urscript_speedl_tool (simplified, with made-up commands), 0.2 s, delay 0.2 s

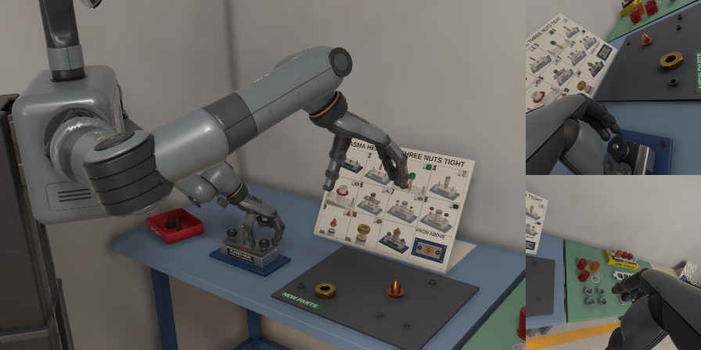R 145 414 1038, 0 100 0, 99 0 16, 96, tips 17 -13 122, 29 106 123, 6 107 125, -18 107 121. L -49 788 1576, 0 100 -1, -100 0 -8, 43, tips 17 -17 124, 26 -76 125, 6 -76 125, -13 -40 65. Camera 853, -2 35 93, 100 7 0

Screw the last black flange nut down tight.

right: speedl(in_tool([0.000, 0.000, 0.000, 0.00, 0.00, 0.00]), a=5)
right: rq_move(0)
right: set_thumb([0.000, 0.000, 0.000])
right: set_index([0.000, 0.000, 0.000])
right: set_middle([0.000, 0.000, 0.000])
right: set_ring([0.000, 0.000, 0.000])
left: speedl(in_tool([0.003, -0.003, 0.001, 0.01, 0.01, -1.52]), a=5)
left: rq_move(141)
left: set_thumb([0.000, 0.000, 0.000])
left: set_index([0.000, 0.000, 0.000])
left: set_middle([0.000, 0.000, 0.000])
left: set_ring([0.000, 0.000, 0.000])
